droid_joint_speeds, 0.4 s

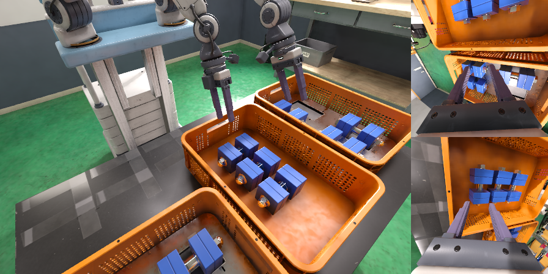R joints -31 51 91 -30 22 147, 781 67 177, 36 0 -93, 93 1 36, 46. L joints 9 48 93 0 9 79, 873 275 212, 50 8 -86, -87 5 -49, 46. Torso joints 730. Camera 1148 -256 551, -60 41 -69, 58 81 -3

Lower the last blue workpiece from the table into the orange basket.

[0.00, -0.14, 0.14, 0.00, 0.00, 0.01, 0.42, 0.00, 0.00, 0.00, 0.00, 0.00, 0.00, 0.42, 0.000]
